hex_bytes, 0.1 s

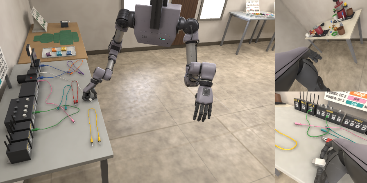R -301 899 1138, 18 94 -30, -92 6 -39, 15, tips 15 25 108, 23 68 109, 5 44 74, -11 40 66, -27 38 59. L 351 635 759, 0 100 0, 23 0 97, 96, tips 15 12 123, 26 -106 124, 5 -106 125, -16 -106 122, -40 -102 103. Base. Camera 897, 4 57 82, 100 -6 0

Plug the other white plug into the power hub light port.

80580B80B800800800D6F800800800800800800800800800800800800800800800800800800800800800000800800800800800800800800800800800800800800800800800800
